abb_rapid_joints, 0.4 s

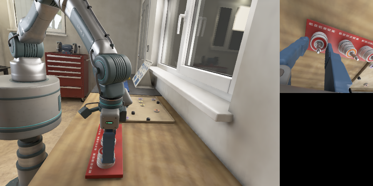R joints 70 55 77 5 52 -50, 268 -599 857, 4 9 -99, 39 92 10, 51. Torso joints 200. Base. Camera 115 -991 1156, 51 81 -27, 86 -51 9
MoveAbsJ [69.9,54.6,77.5,5.1,52.0,-50.1], vmax, fine, tool0;
g_MoveTo 51.0;
Set_torso [200.0];
Set_base [0.0,0.0,0.0];

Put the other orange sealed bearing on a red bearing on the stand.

MoveAbsJ [69.1,49.5,77.9,4.9,56.6,-48.9], vmax, fine, tool0;
Set_base [0.0,-0.2,0.0];
